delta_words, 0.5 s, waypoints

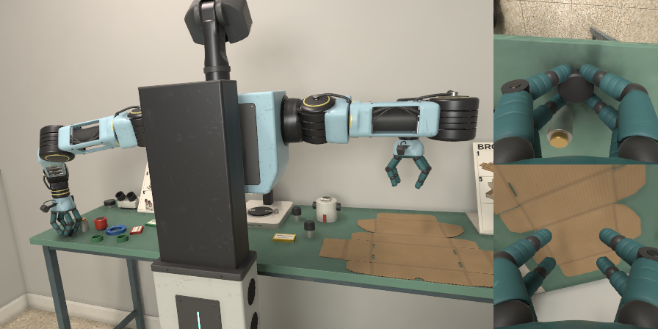R 474 302 1033, 0 100 0, -78 0 62, 50, tips 19 -33 131, 19 33 131, -19 33 131, -19 -32 131. L -707 458 1227, 0 100 -1, -95 0 30, 8, tips 19 12 129, 19 -12 129, -19 -17 130, -19 18 130. Base. Camera 1262, -1 20 98, 100 7 0

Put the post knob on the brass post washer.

R right 0 close 1t500500500i500500500m500500500r500499500 L up 38 close 8t499494497i500512495m500521492r500478491 B500500500
